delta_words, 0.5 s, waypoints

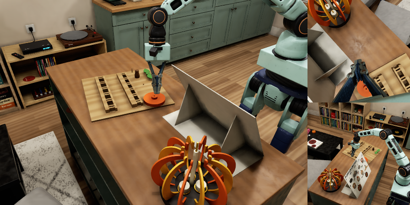R 13 525 836, 0 97 -23, -100 -2 -9, 0. Base. Camera 716, 0 58 82, 100 0 0

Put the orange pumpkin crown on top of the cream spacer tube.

R left 8 down 13 away 31 tipright 1 B500500500
